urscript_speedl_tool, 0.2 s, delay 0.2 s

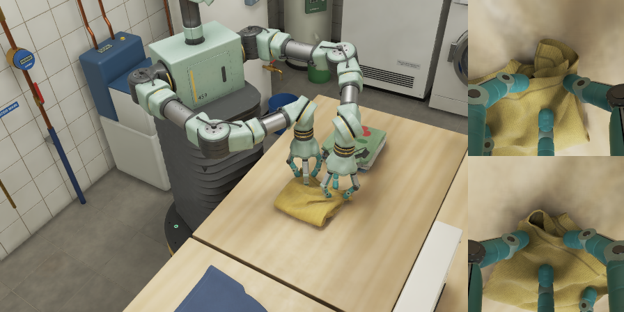R 134 1065 1101, 3 99 -15, 82 -11 -56, 42, tips 0 -29 146, 25 15 146, -25 14 147. L 222 1065 1023, -9 99 -10, 84 3 -54, 42, tips 0 29 147, 25 -14 147, -25 -15 146. Base. Camera 1900, -6 65 75, 100 9 0

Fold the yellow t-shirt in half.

speedl(in_tool([0.002, 0.001, 0.021, 0.00, 0.00, 0.00]), a=5) # right
rq_move(179) # right
set_thumb([0.000, 0.000, 0.000]) # right
set_index([0.000, 0.000, 0.000]) # right
set_middle([0.000, 0.000, 0.000]) # right
speedl(in_tool([0.004, 0.001, 0.017, 0.00, 0.00, 0.00]), a=5) # left
rq_move(179) # left
set_thumb([0.000, 0.000, 0.000]) # left
set_index([0.000, 0.000, 0.000]) # left
set_middle([0.000, 0.000, 0.000]) # left
set_base([0.000, 0.000, 0.00])
